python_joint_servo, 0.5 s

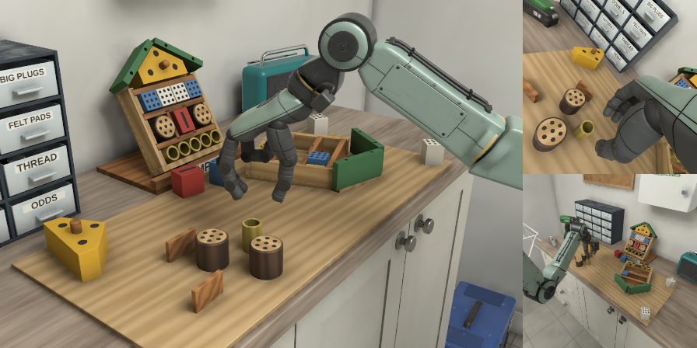R joints -22 10 112 0 -85 -1, 571 221 105, 0 -1 -100, 92 39 0, 44, tips 19 25 149, 31 87 150, 8 88 150, -13 48 80. Torso joints 776. Base. Camera 61 805 469, 60 -69 -40, -76 -65 0
arm.servo_j([-0.386, 0.171, 1.960, 0.001, -1.488, -0.014])
arm.gripper.move(0.044)
arm.move_thumb(0.019, 0.025, 0.149)
arm.move_index(0.031, 0.087, 0.150)
arm.move_middle(0.008, 0.088, 0.150)
arm.move_ring(-0.013, 0.048, 0.080)
torso.move(0.776)
base.move(0.000, 0.000, 0.000)

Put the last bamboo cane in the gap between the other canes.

arm.servo_j([-0.417, 0.154, 1.919, -0.011, -1.429, 0.013])
arm.gripper.move(0.043)
arm.move_middle(0.008, 0.087, 0.150)
